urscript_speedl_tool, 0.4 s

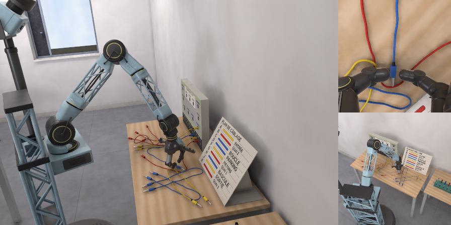R -13 861 1362, 10 99 12, 64 -16 75, 16, tips 0 -21 158, 30 124 158, 0 18 160, -30 125 157. Base. Camera 888, -3 37 93, 100 7 0

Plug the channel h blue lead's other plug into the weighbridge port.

speedl(in_tool([0.001, -0.008, 0.040, 0.00, 0.00, 0.00]), a=5)
rq_move(228)
set_thumb([0.000, 0.000, 0.000])
set_index([0.000, 0.000, 0.000])
set_middle([0.000, 0.000, 0.000])
set_ring([0.000, 0.000, 0.000])
set_base([0.000, 0.000, 0.000])
